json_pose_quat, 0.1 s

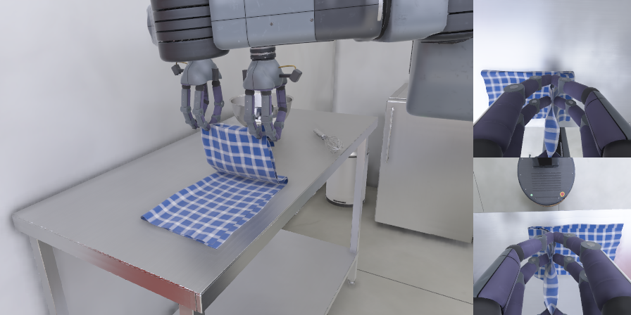R 439 56 173, -6 -1 -100, 0 100 -1, 0, tips 22 -3 176, 22 8 178, -22 9 175, -22 -12 175. L 644 52 172, 5 0 -100, 0 -100 0, 0, tips 22 5 176, 22 -7 177, -22 -9 174, -22 12 174. Camera 16 858 453, 51 -78 -35, -85 -53 -4
{"right": {"position": [0.439, 0.056, 0.173], "rotation": [0.028, 0.001, -1.000, 0.003], "gripper": 0.000, "thumb": [0.022, -0.003, 0.176], "index": [0.022, 0.008, 0.178], "middle": [-0.022, 0.009, 0.175], "ring": [-0.022, -0.012, 0.175]}, "left": {"position": [0.644, 0.052, 0.172], "rotation": [0.002, 1.000, 0.000, 0.025], "gripper": 0.000, "thumb": [0.022, 0.005, 0.176], "index": [0.022, -0.007, 0.177], "middle": [-0.022, -0.009, 0.174], "ring": [-0.022, 0.012, 0.174]}}

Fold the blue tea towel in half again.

{"right": {"position": [0.439, 0.055, 0.173], "rotation": [0.028, 0.002, -1.000, 0.000], "thumb": [0.022, 0.027, 0.157], "index": [0.022, -0.037, 0.146], "middle": [-0.022, -0.031, 0.149], "ring": [-0.022, 0.027, 0.151]}, "left": {"position": [0.644, 0.051, 0.173], "rotation": [0.000, 1.000, 0.000, 0.025], "thumb": [0.022, -0.026, 0.157], "index": [0.022, 0.039, 0.146], "middle": [-0.022, 0.028, 0.151], "ring": [-0.022, -0.026, 0.151]}}
